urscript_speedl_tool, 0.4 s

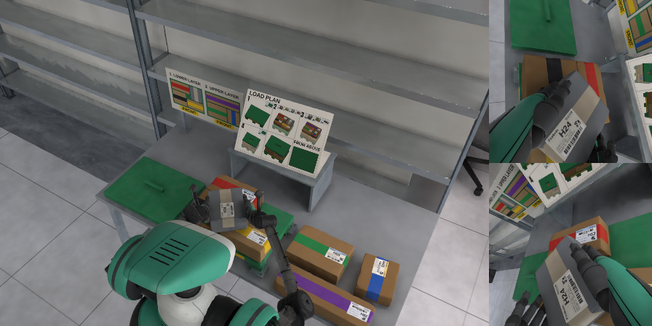R -98 1382 1155, -92 28 27, 38 50 78, 32, tips 56 104 74, 27 146 93, 4 156 99, -18 147 95, -39 124 84. L -120 1371 1163, 83 35 43, 55 -64 -54, 33, tips 56 -104 74, 27 -147 93, 4 -156 98, -17 -148 93, -40 -125 83. Base. Camera 1643, -2 70 72, 100 3 0

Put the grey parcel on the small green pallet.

speedl(in_tool([0.001, -0.004, 0.003, 0.02, -0.01, 0.01]), a=5) # right
rq_move(178) # right
set_thumb([0.000, 0.000, 0.000]) # right
set_index([-0.001, -0.002, 0.001]) # right
set_middle([0.002, -0.002, 0.003]) # right
set_ring([-0.001, -0.002, 0.004]) # right
set_little([-0.002, -0.005, 0.005]) # right
speedl(in_tool([0.001, 0.002, 0.003, -0.01, -0.01, 0.00]), a=5) # left
rq_move(205) # left
set_thumb([0.000, 0.000, 0.000]) # left
set_index([-0.001, 0.004, 0.003]) # left
set_middle([0.000, -0.001, 0.002]) # left
set_ring([0.000, 0.002, 0.003]) # left
set_little([0.000, 0.002, 0.002]) # left
set_base([0.000, 0.000, 0.000])
